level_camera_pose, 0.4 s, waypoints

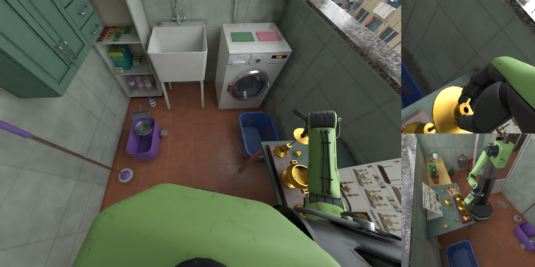R 512 576 306, 7 100 -6, 89 -3 46, 13, tips 14 32 124, 25 60 125, 7 59 125, -10 43 56. Base. Camera 886, 0 88 48, 100 0 0
R628644326507600494589497546013t500500500i500500500m500500500r500500500 B500500500

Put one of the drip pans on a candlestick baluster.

R628646327507600495588496547000t503522492i497489496m499490495
